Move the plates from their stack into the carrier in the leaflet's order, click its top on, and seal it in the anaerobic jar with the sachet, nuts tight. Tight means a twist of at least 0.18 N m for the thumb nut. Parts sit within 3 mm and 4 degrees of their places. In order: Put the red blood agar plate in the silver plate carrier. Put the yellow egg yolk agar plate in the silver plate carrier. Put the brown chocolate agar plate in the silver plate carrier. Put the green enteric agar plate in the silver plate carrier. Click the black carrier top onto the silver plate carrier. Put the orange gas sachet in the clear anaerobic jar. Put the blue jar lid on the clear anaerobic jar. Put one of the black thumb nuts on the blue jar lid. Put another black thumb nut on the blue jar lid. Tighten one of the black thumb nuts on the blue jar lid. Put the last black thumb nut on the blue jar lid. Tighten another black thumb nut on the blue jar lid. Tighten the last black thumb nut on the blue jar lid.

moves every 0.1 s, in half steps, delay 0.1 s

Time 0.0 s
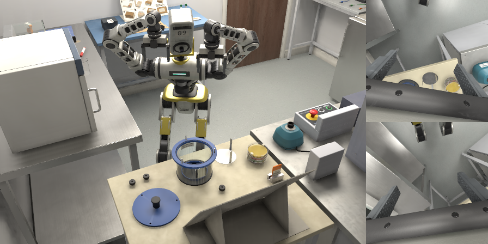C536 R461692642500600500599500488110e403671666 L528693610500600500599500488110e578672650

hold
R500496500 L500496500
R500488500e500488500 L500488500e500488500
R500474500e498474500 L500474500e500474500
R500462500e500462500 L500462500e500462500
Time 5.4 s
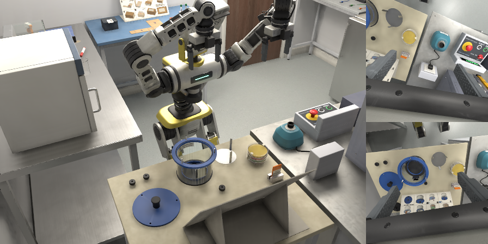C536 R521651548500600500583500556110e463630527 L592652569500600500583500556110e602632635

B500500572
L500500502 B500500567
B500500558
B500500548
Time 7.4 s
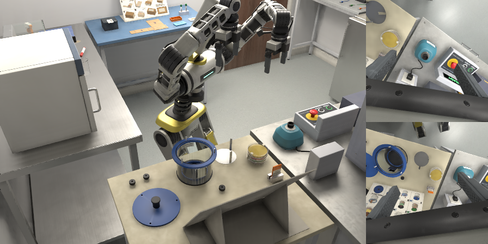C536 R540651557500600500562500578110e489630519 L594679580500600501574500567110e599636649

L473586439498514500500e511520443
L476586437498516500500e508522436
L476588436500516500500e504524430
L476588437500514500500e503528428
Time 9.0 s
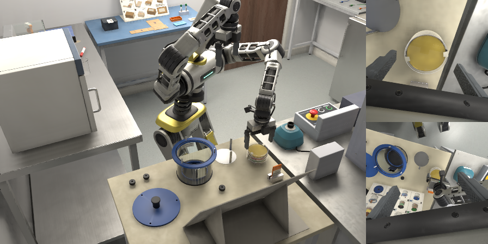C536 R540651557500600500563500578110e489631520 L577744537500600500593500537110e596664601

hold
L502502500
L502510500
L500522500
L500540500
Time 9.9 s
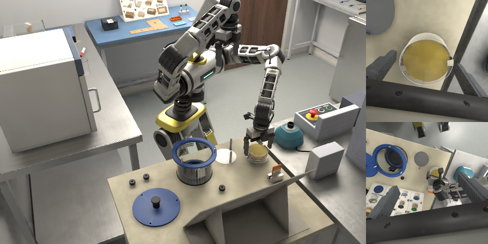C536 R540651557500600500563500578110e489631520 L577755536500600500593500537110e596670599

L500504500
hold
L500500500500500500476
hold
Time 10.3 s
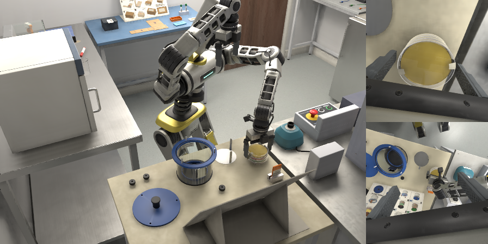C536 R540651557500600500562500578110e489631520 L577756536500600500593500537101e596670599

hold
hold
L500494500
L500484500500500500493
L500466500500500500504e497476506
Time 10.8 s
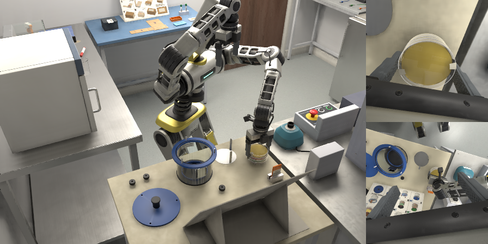C536 R540651557500600500563500578110e489631520 L577755536500600500593500537091e596670599

L500450502e497466510
L500448502e497470510
L498460500
L498476500
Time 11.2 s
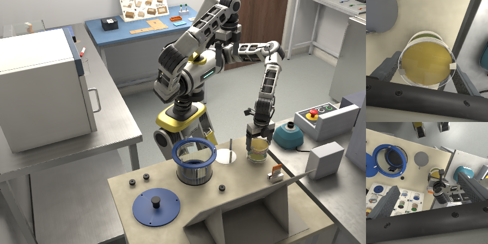C536 R540651557500600500563500578110e489630519 L577746537500600500593500537091e596664601

hold
hold
hold
L490494501500512500500
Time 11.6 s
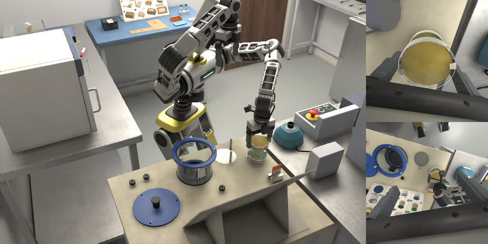C536 R540651557500600500563500578110e489630519 L577744537500600500593500537091e596663601

L474486504500526500500
L447478505500546500500
L425476509500564500500e481488488
L409482510500578500500e474490481
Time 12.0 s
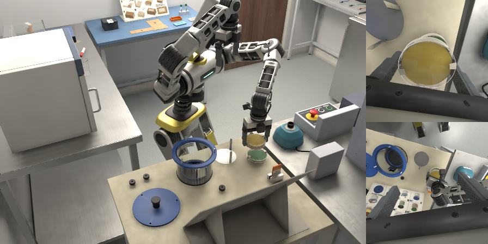C536 R540651557500600500563500578110e489630519 L569740537500600500599500512091e594661600

L400492513500582500500e470498475
L400498513502580500500e468504473
L411500510502570500500e466506473
L439510506500546502500
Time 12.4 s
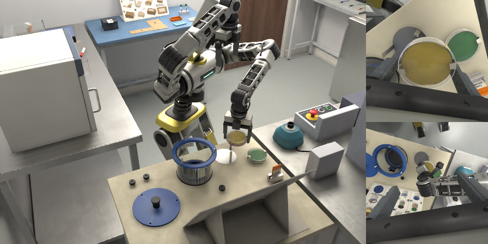C536 R540651557500600500563500578110e489630519 L548738540500600501589500454091e587662595

L470520503500524502500
L490516501
hold
hold
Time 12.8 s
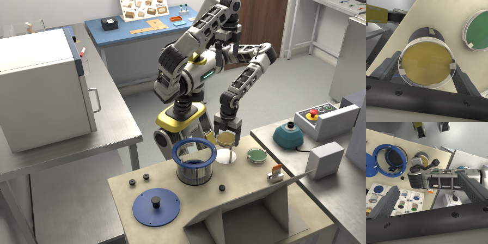C536 R540651557500600500562500578110e489630519 L542741540500600501580501440091e585664593

hold
L500510500
L496520500
L496530500
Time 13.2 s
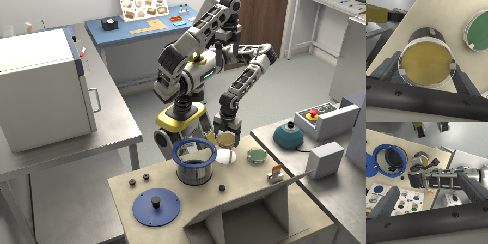C536 R540651557500600500562500578110e489630520 L541744540500600501580501441091e585665592

L500538500498500498500
L500548500
L500552500e495522489
L500554500
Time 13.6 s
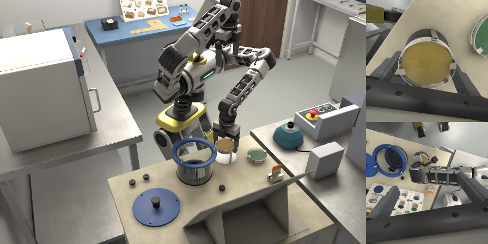C536 R540651557500600500563500578110e489630519 L541753540500600500580500440091e584669590

L500552500
L500540502e507538495
L500524500e508534497
L500512498
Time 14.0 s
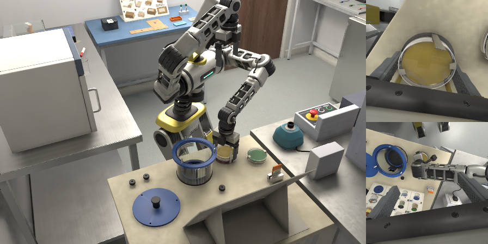C536 R540651557500600500562500578110e489630519 L541762540500600500580500440091e585677589

hold
hold
hold
R495506487500508500460 L500504500500500500514
R486514473502518502460 L500504500500500500513
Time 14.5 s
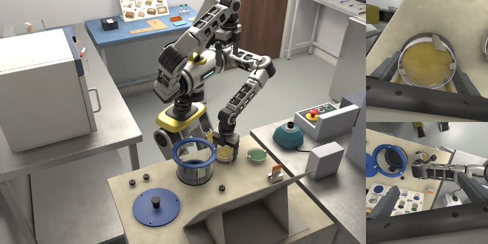C536 R540651557500600500563500578109e488631519 L541762540500600500580500440091e585677588

R475526447504532504465
R467536427506544505500
R460542414508552505500e434540456
R458546412508556505500e429544461 L500498500
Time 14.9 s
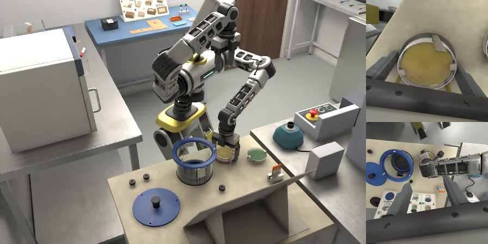C536 R534658544498600504581499558060e478637510 L541763540500600500580500440104e585677588

R458546412508556505500e431548463 L500486500
R460544412506556503500e437552468 L500470500
R460544412508556503500e438554474 L500446498
R460546414508558501500e438556480 L502426498
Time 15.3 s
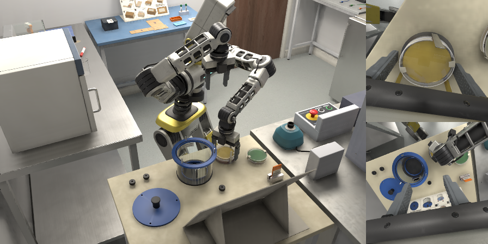C536 R525668525499599510598499519060e463649503 L541758540500600500580500440104e586674590

R458546414508558501500e439554486 L508416499500494500500
R458546414506556501500e443554491 L520420498500486500506
R458546412506556499500e446556493 L553440493500466500500
R458548412506556497500e450558495 L583464490502446500500
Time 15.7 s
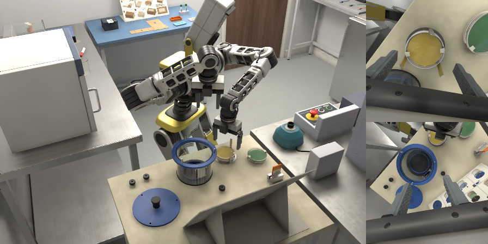C536 R517678506504599516597500477060e451661500 L544741540500600500585500447110e589665595

R460548410506556497500e456556500 L599478489502436500500
R462548408506556497500 L601484491500434500500
R464546406506556497500 L599496491500430500500
R465544404507558495500 L593514491500428500500e522504518
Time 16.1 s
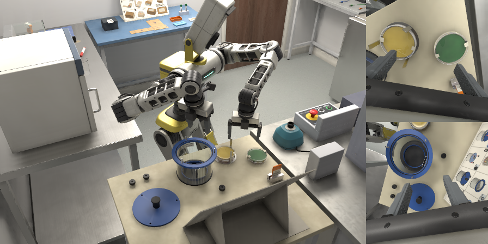C536 R508688487514597518579500439060e443673500 L565736538500600500600500492110e596664601

R463544404505558494500 L563550492500434500500e510516503
R460544406503556492500 L527574494500444500500
R462544406503556492500 L506566499500466500500
R462542406503556492500 L502542498500486498500
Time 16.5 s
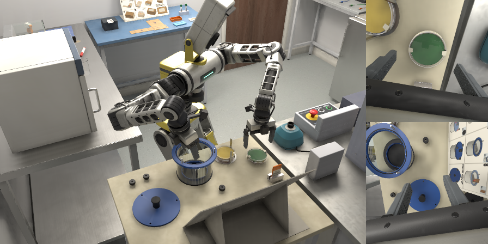C536 R500698466526595514546500411060e439680501 L576748536499600500593501537110e598669601

R464544406501556492500 L500520500
R463546404499558492500
R463546404499558492500
R460542406497556492500
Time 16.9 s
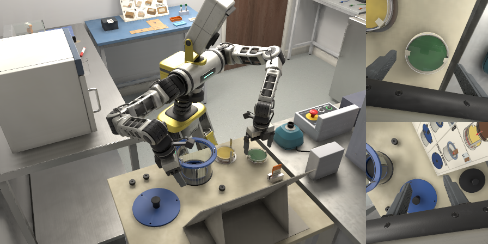C536 R492708446535594502505501400060e438683501 L577751536500600501592500540110e598670600

R461542404497556492500
R463546402495558491500
R471552401495560491500
R479556406493562491500
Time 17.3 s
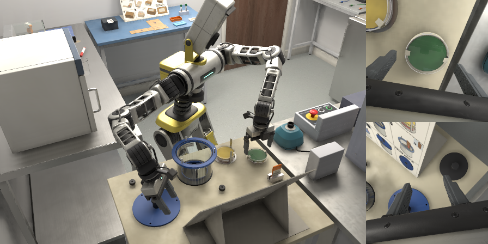C536 R484718425538591485463501407060e441683500 L577751536500600500592500540110e598670600

R495570419493562493500
R514582435493560493500
R527588450491556493500
R532584463490548495500
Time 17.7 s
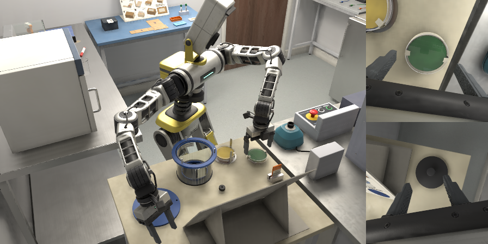C536 R483735409532589466426500433060e445684497 L577751536500600500592500540110e598670600

R524566478494530497500
R515542489496512498500
R509520495498504498500
hold
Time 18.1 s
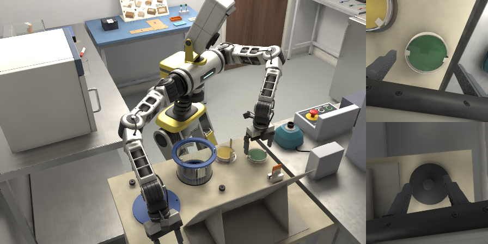C536 R486747405526587457414500448060e448686496 L577751536500600500592500540110e598670600

hold
hold
hold
hold
R500510500 L500512500
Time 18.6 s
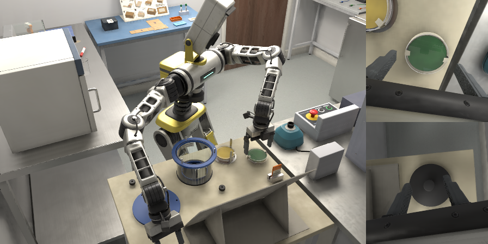C536 R487747405526587457414500448060e449686496 L577751536500600500592500540110e598670600

R500524500 L500524500
R498540498 L500540498
R496548498 L502548498
R498542498 L502544498e499520494
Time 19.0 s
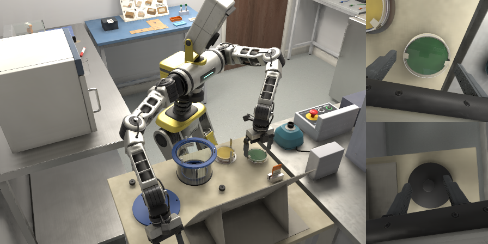C536 R487754405526587457414500448060e451688495 L577758536500600501592500540110e598675599

R500528498 L500532500498500500500e499512494
R502514500 L498516500e500506498
Le500502500
hold
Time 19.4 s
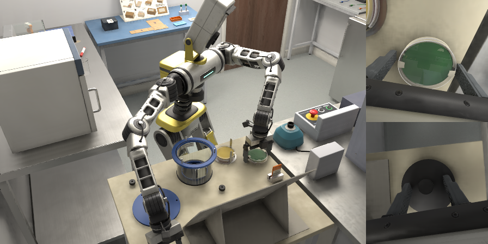C536 R487759405526587457414500448060e452689494 L577763536500600500592500540110e597677598

R498500500500500500460 L500500500500500500477
R498500500500500500460
R500500500500500500464
L500500500500500500493
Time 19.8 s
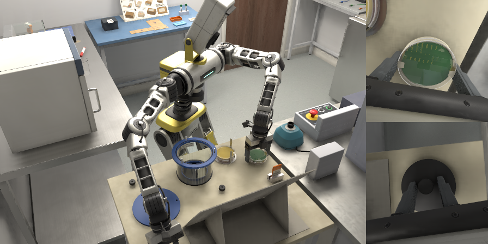C536 R487759405526587457414500448024e452689494 L577763536500600500592500540091e597677598

R500498500 L502498500
R500488500 L500488500
R500474500500500500490 L500474500500500500504
R500454500 L498456500
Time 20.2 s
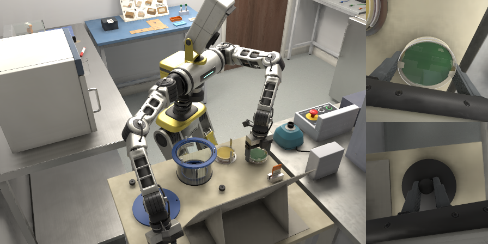C536 R487756405526587457415500448024e451688494 L577761536500600500592500540091e598675598

R500442500 L498444500
R502448500 L498450500
R500464500 L500466500
R500484500 L500484500
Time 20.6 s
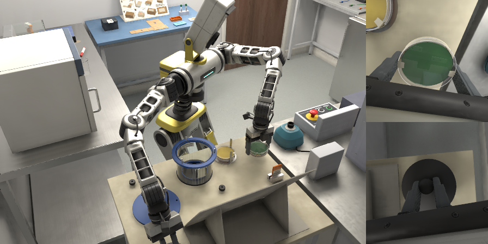C536 R487746405526587457414500448024e449685495 L576751536500600500592500540091e598671600

hold
hold
hold
R500498500 L498488500500508500500e496490502
L496474500500518500500e496484504
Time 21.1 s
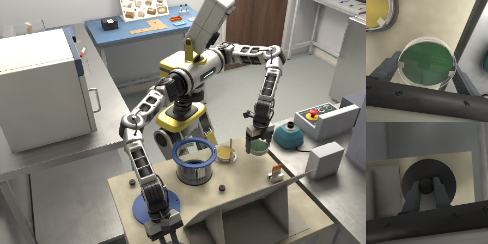C536 R487745405526587457414500448024e449685496 L576750536500600500592500539091e598669600

L482454502500538500500e497478506
L463444505500556500500e494476503
L437458506500566500500e485482493
L415480508502570500500e478492482
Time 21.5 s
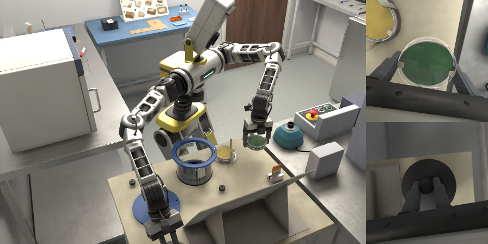C536 R487745405526587457414500448024e449686496 L571740537500600500600500508091e596665601

L405494509502568500500e472496475
L404500513500564500500e468500473
L411502512500558500500e468502475
R500500500 L421502509500550502500e468506475
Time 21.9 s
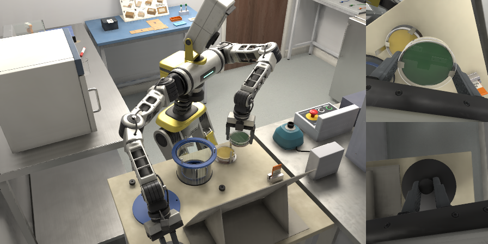C536 R487745405526587457415500448024e449685495 L551739539500600500591500459091e589665595

L447512505500534502500
L474520504500516500500
L492514503
hold
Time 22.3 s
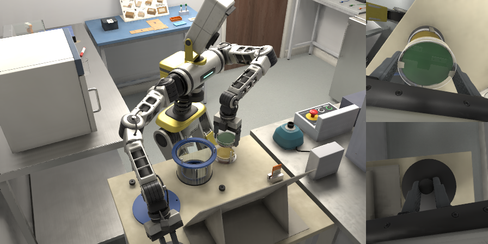C536 R487745405526587457415500448024e449685496 L541742540500600500580500441091e586667592

hold
hold
L502510500
L502520500
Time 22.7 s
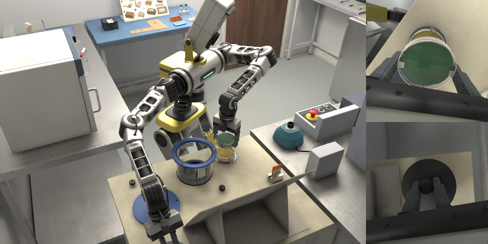C536 R487745405526587457414500448024e449685496 L541743540500600500581500441091e586667592

L500530500
L500536500500502500500
L500542500
L500542500
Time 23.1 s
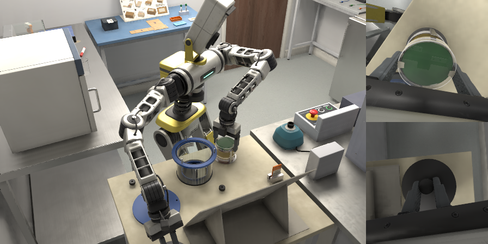C536 R487745405526587457414500448024e449685496 L541750540500600500580500440091e586671591

L500534500
L500524500
L502512500
hold
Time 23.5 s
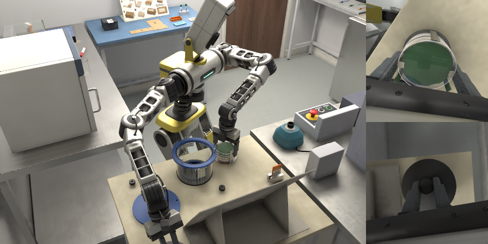C536 R487745405526587457415500448024e449685496 L541756540500600500580500440091e586674590

hold
R490490501 L500504500500500500514
R474476502500498500500 L500504500500500500513e496494500
R452454502500496500500
R432436502500496500500 L500498500
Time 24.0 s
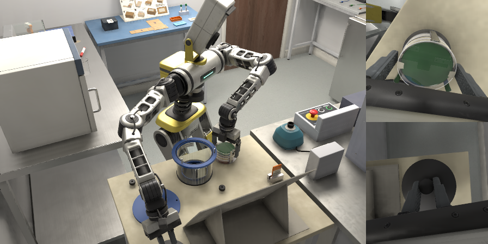C536 R483742405526587458415500447024e445685497 L541756540500600500580500440104e586674590

R425422505500494500500
R428418513500488500500
R452420540500470500500 L500488500
R482430567500452502500 L500474500
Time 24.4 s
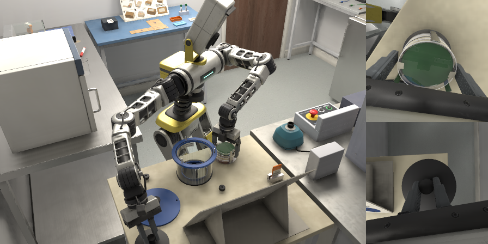C536 R468725407530586459419500441024e438686501 L541756540500600500580500440104e586673590

R520450588500438502500 L500450502
R553470599502430500500 L503436506
R569476603502428500500 L522440526
R571476603502428500500 L542456550500500500506e544462548
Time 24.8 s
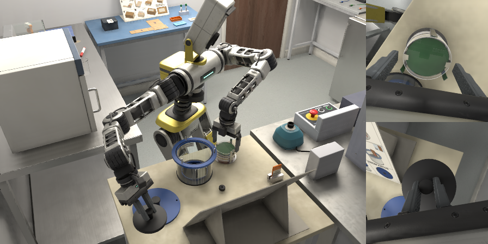C536 R473715426544587476454499411024e431690506 L542745541500600500580500440104e589667594

R571476605502428500500 L554476565e555466559
R567478605502428500500 L562490572e560478566
R565480604502428500500 L563498576e559486574
R565482604502430498500 L563500578e555488577
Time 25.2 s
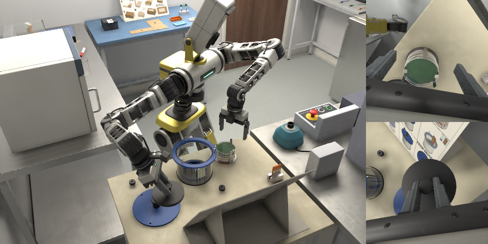C536 R487710448549587502505499400024e430691506 L554740555500600499580500440110e601661608

R563480604502430500500 L557496574e547490577
R559478604502428500500 L550494565e538492572
R557480604502428500500 L536498547
R555480603502428500500 L523498530
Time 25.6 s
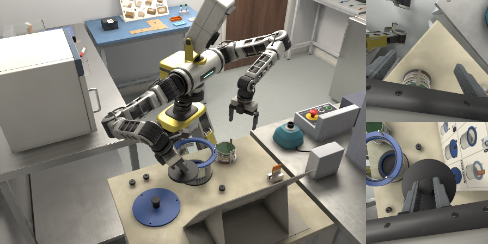C536 R499706470542587526554500416024e433688504 L565739570500600499580500440110e610660624

R555480601502428500500 L511498515
R557480600502428500500
R555482599502430500500e548454476
R553482597502430500500
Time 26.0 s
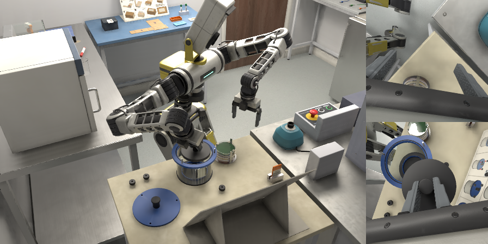C536 R510702492523587544589500454024e441680500 L567739573500600500580500440110e611660626

R553480597502430500500
R555482598502430500500
R557482598502430500500
R557486596502432500500e595444489
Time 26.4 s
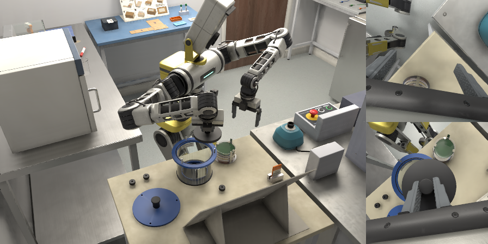C536 R521697512498587549600500505024e458669495 L567739573500600500580500440110e610660626

R556506592502438500500e595452495
R553532583500446498500e591470498
R544564566500462498500e575496497
R536588549500480500500e557516493
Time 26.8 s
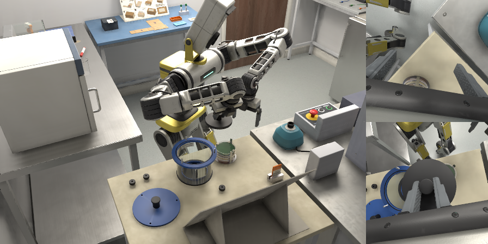C536 R533701531476587543588500547024e477663495 L567739573500600500580500440110e610660626

R527600537502492500500e541526492
R520604528e531530491
R516604524e527534492
R514596521e527534494
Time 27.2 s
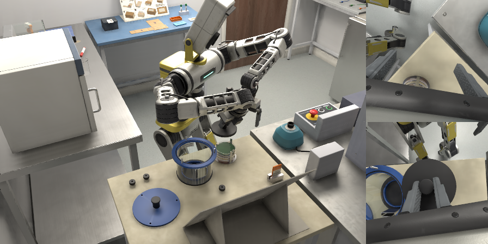C536 R538722539473586543585500553024e485669493 L567739573500600500580500440110e610660626

R511572513e520528496
R506546505e512516497
R502522502 L500500500
hold
